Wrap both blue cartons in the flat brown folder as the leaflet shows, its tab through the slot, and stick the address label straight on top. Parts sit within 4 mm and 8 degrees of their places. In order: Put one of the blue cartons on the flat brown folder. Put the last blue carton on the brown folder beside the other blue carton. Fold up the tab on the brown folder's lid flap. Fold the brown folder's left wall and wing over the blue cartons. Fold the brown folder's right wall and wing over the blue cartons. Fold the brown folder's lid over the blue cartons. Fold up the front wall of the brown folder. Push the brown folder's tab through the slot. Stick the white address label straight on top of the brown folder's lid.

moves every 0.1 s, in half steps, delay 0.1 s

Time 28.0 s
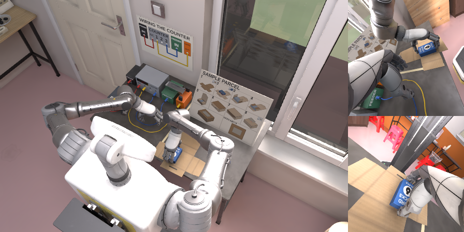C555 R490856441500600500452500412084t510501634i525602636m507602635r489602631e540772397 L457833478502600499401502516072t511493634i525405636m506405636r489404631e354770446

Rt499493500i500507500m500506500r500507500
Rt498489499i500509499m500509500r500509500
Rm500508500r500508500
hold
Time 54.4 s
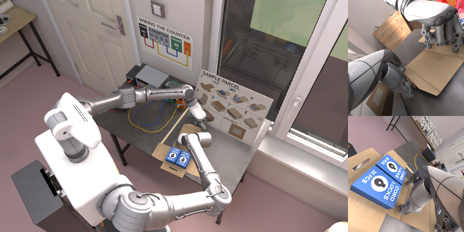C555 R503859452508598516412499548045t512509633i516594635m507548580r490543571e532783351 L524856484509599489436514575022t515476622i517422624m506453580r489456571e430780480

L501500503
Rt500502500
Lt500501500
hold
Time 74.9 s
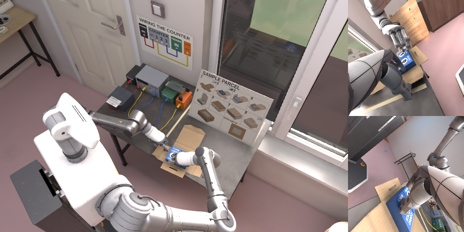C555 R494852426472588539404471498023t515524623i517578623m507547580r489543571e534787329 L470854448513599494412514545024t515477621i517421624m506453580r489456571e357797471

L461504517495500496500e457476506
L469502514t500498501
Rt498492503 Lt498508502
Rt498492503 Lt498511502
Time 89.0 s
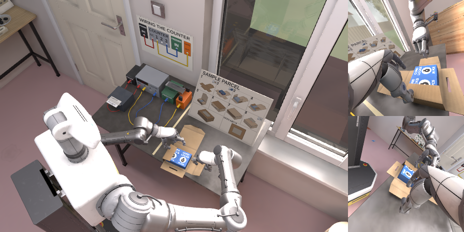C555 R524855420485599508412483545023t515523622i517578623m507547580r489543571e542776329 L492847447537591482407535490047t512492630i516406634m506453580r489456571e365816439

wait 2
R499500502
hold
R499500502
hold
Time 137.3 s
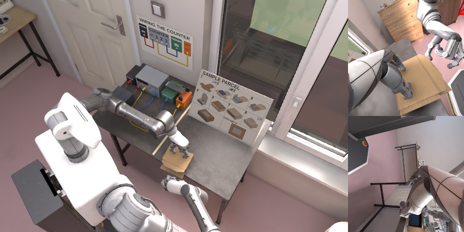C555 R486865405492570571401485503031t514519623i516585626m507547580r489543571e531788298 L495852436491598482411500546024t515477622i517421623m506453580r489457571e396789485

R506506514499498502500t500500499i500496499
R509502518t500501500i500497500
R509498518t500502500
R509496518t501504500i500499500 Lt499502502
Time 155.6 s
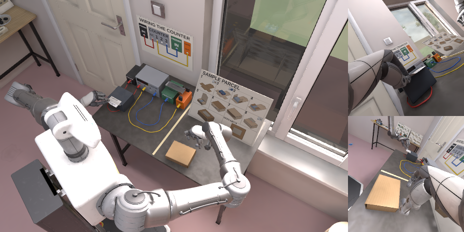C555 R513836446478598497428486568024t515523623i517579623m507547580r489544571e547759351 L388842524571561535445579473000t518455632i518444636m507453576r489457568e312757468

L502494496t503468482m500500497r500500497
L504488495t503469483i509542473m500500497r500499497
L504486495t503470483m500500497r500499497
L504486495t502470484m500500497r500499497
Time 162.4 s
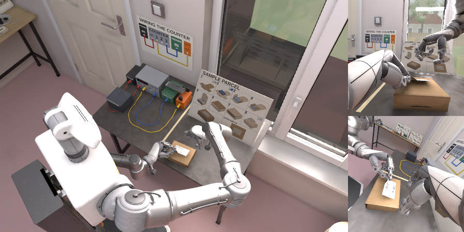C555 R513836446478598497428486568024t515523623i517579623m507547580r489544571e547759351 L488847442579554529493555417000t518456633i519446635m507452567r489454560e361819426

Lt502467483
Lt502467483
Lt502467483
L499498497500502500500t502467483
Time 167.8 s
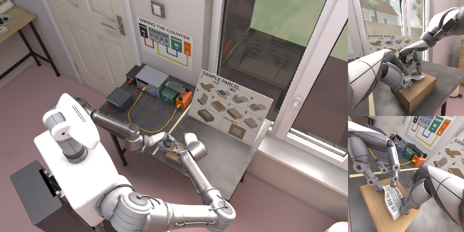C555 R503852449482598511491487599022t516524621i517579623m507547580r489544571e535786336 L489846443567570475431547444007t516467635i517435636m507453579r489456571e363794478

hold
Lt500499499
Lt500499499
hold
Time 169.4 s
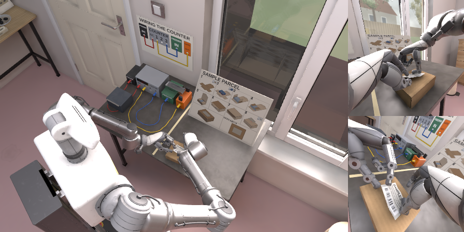C555 R503852449482598511491487599023t515524621i517579623m507547580r489544571e535786336 L485846443567570475431546444003t516463634i517436636m507453580r489456571e359793477

Rt497486505 L491500500
hold
hold
hold
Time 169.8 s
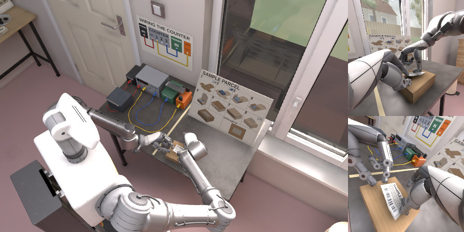C555 R503852449482598511491487599023t515524621i517579623m507547580r489544571e535786336 L483846443567570475431546444003t516463634i517436636m507453580r489456571e358792477

hold
hold
hold
Rt497486505 L503502499
hold
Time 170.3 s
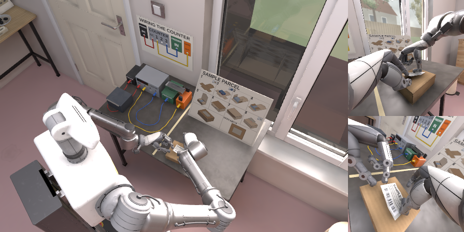C555 R503852449482598511491487599023t515524621i517579623m507547580r489544571e535786336 L483846443567570475431546444003t516463634i517436636m507453580r489456571e358793477

hold
Rt497485505
hold
hold
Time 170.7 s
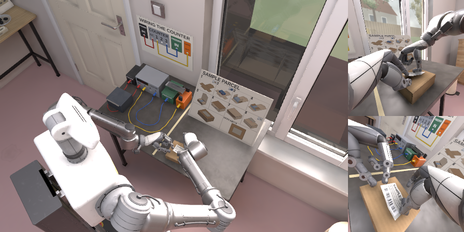C555 R503852450482598511491487599023t515523621i517579623m507547580r489544571e535786336 L484846443567570475431546444003t516463634i517436636m507453580r489456571e358793477

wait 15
Rt497486506
hold
hold
hold
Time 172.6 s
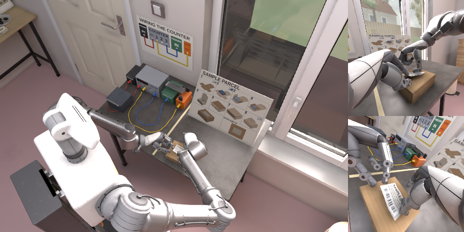C555 R503851449482598511491487599023t515523621i517579623m507547580r489544571e535785336 L484846443567570475431546444003t516463634i517436636m507453580r489456571e358793477

R499526493 L478490500
R499516493 L454480504
R499506493 L444470511
R499498493 L443462513500502500500
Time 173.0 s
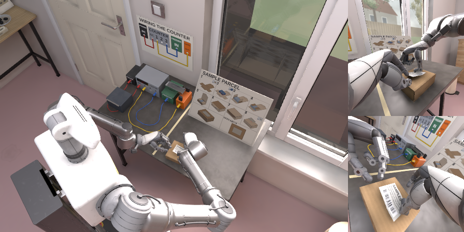C555 R503851450482598511491487599024t515523623i517579623m507547580r489544571e535785336 L477843444567570475431546444003t516463634i517436636m507453580r489456571e350788478

R500490491 L443454513
R498480490t498490501 L447454513
R485474489t500497499e507490495 L468470507
R476474486t502508497e504494495 L489490499
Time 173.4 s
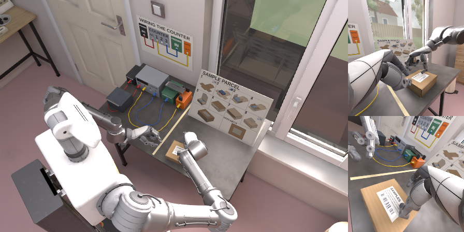C555 R503847449481598512491486599036t513510626i517579623m507547580r489544571e536784334 L465834447566570474430546445003t516463634i517436636m507453580r489456571e341777481

R482486491t502511497e500502496
R494496495t502510497e499502502
Re499498502
hold
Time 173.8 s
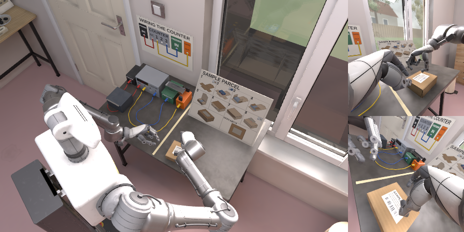C555 R500845447481597512491486599025t515521623i517579623m507547580r489544571e536784333 L465833447567570474430546445003t516463634i517436636m507453580r489456571e340777481

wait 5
R499500497
hold
hold
hold
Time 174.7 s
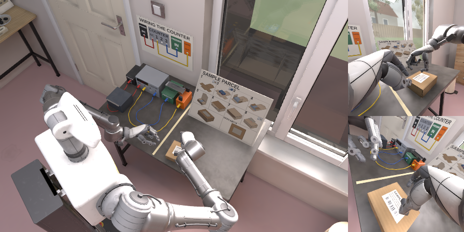C555 R500845447481597512491486599024t515523622i517579623m507547580r489544571e536784333 L465834447567570474430546445003t516463634i517436636m507453580r489456571e340777481

R505512476502500501500 L479482497t499504500i499496500
R507526457506502501500 L461466494t499507500i499493500e463468498
R506534465 L454460494t498510500i499490500
R501536485 L456462494t498510500i499489500
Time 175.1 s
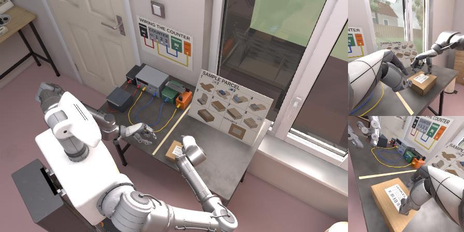C555 R501850442481597515492483598024t515523622i517579623m507547580r489544571e534788326 L458828447567570474430546445012t515470634i516430636m507452581r489456571e334770481

R499524497 L457464497t498511500i500488500
R500512500 L461468497t498511500i500489500e454470480
R500494500 L479480499t498511500i500489500e463490476
R496478500t500499502 L494492499t498511500i500489500
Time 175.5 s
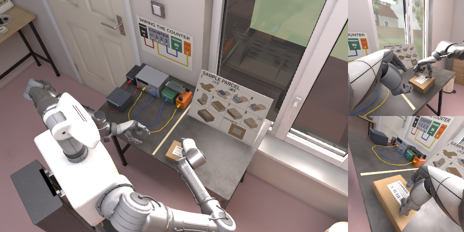C555 R501851441481597515492484598023t515523622i517579623m507547580r489544571e534788326 L450821446566570474430546445033t513483634i516415636m507452581r489456571e325763478

R477478511 Lt498511500i500489500
R462492519 Li500492500
R470514512
R488530503t500501500
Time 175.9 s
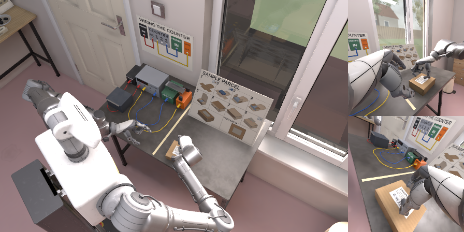C555 R495850445481597515492483598024t515522622i517579623m507547580r489544571e531791329 L450821447567570474430546445049t511494634i516404636m507452581r489456571e325763478

R499524497
R502510496
R501494498502500501500
R497478501 L500500500
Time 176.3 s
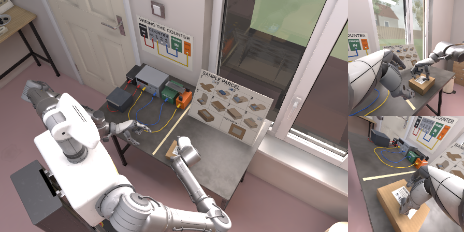C555 R495851444481597515492483598023t515524622i517579623m507547580r489544571e531791329 L450821446567570474430546445050t511494634i516404636m507452581r489456571e325764478

R475478510t500499501
R458490518
R467514513
R489530504
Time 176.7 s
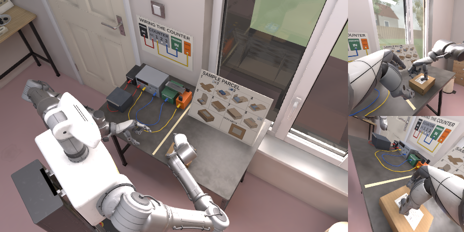C555 R489850448481597515492483598024t515523623i517579623m507547580r489544571e527794332 L450821447567570474430546445050t511494634i516404636m507452581r489456571e325763478

R499524497
R502512496
R501494498
R504478502t499498502
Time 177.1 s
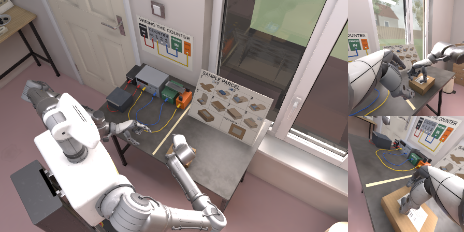C555 R489851448481597515492483598022t515524622i517579623m507547580r489544571e527795332 L450821446567570474430546445050t511494634i516404636m507452581r489456571e325764478

R512478521t500498501
R518490535t500499500
R513514524
R505530507
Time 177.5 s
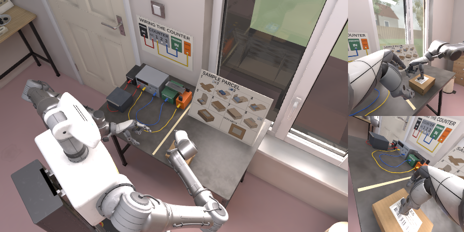C555 R492850454481597515492483598024t515522623i517579623m507547580r489544571e528793337 L450821447567570474430546445050t511494634i516404636m507452581r489456571e325764478

R501522498
R500512496t500500501
R501494498
R504478495
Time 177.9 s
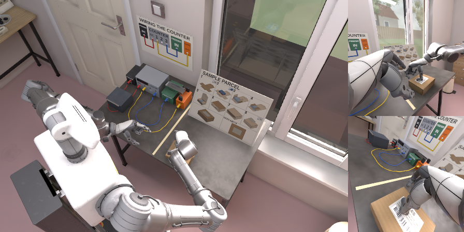C555 R492851454481597515492483598023t515524622i517579623m507547580r489544571e528793338 L450821446567570474430546445050t511494634i516404636m507452581r489456571e325764478

R522478486
R538490476
R529514481
R511532490
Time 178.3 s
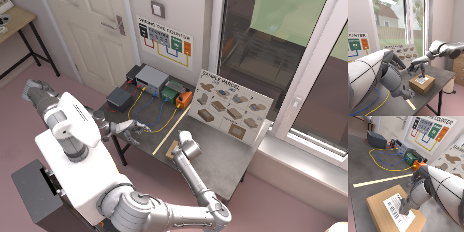C555 R498850451481597516492483598024t515523622i517579623m507547580r489544571e531790334 L450821446567570474430546445050t511494634i516404636m507452581r489456571e325764478

R501524498
R499510497
R498486499e510490503
R498462499
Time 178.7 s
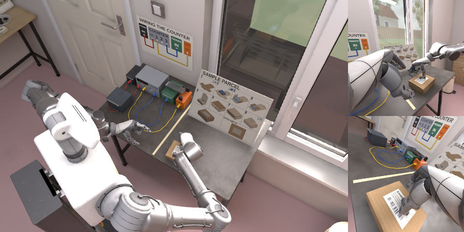C555 R498850450481597515492483598023t515523622i517579623m507547580r489544571e532790334 L450821446567570474430546445050t511494634i516404636m507452581r489456571e325764478

R498464499
R500484496
hold
hold
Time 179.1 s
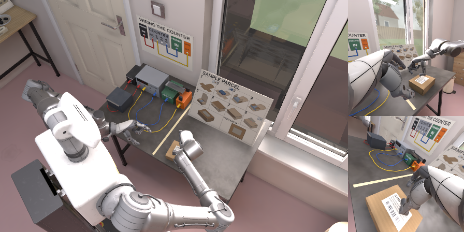C555 R498846450481597516492483598024t515523622i517579623m507547580r489544571e533788334 L450821446567570474430546445050t511494634i516404636m507452581r489456571e325764478

R517466484t500498500i500502500
R534434465t499495501i499505501
R542426454t498492505i499508505
R547430449t498489508i500510508
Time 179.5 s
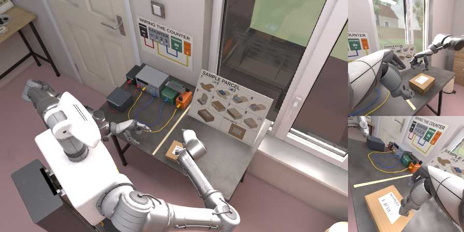C555 R504835445481597516492482598031t514518624i516584625m507547580r489544571e540780328 L450821447567570474430546445050t511494634i516404636m507452581r489456571e325764478

R551442445t497487510i500510510
R554450439t498492506i501506506
R555456436t499494503i500505503
R554460437t500499500
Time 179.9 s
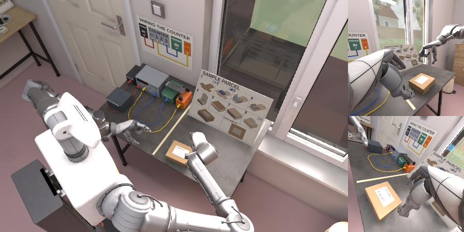C555 R516824432481597516492482598048t511506634i516595635m507547580r489544571e548767314 L450821446567570474430546445050t511494634i516404636m507452581r489456571e325764478

R532474460
R510492485
hold
hold
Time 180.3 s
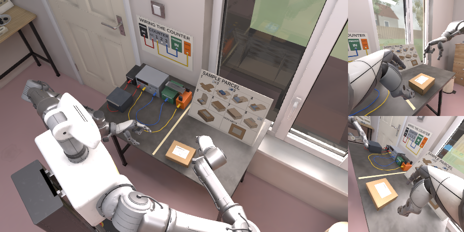C555 R520821427481597516492482598050t511506633i516597635m507547580r489544571e550761310 L450821446567570474430546445050t511494634i516404636m507452581r489456571e325764478

Rt500500501
hold
hold
hold
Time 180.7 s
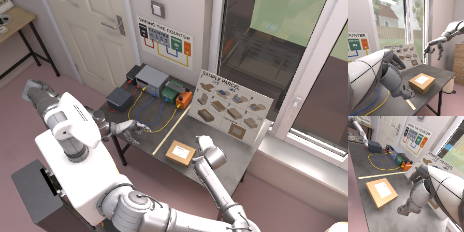C555 R520821427481597516492483598050t511506634i516597635m507547580r489544571e550761310 L450821446567570474430546445050t511494634i516404636m507452581r489456571e325764478

hold
hold
hold
hold
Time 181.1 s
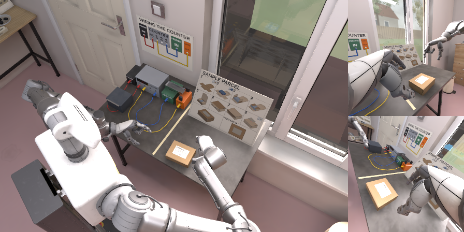C555 R520821427481597516492483598050t511506634i516597635m507547580r489544571e550761310 L450821446567570474430546445050t511494634i516404636m507452581r489456571e325764478

done
